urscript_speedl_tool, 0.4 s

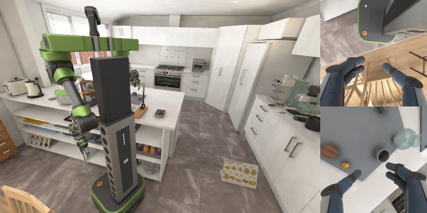R -314 620 1871, -15 92 37, -68 -36 64, 55, tips 0 -36 146, 12 36 146, -12 35 147. L -562 834 800, 0 100 0, 78 0 -62, 40, tips 0 29 145, 12 -28 146, -12 -28 146. Base. Camera 1675, 2 44 90, 100 -4 0

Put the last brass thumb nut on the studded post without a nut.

speedl(in_tool([-0.026, -0.099, 0.025, 0.13, 0.11, -0.70]), a=5) # right
rq_move(143) # right
set_thumb([0.000, 0.000, 0.000]) # right
set_index([0.000, 0.000, 0.000]) # right
set_middle([0.000, 0.000, 0.000]) # right
speedl(in_tool([0.000, 0.000, 0.000, 0.00, 0.00, 0.00]), a=5) # left
rq_move(174) # left
set_thumb([0.000, 0.000, 0.000]) # left
set_index([0.000, 0.000, 0.000]) # left
set_middle([0.000, 0.000, 0.000]) # left
set_base([0.000, 0.000, 0.000])
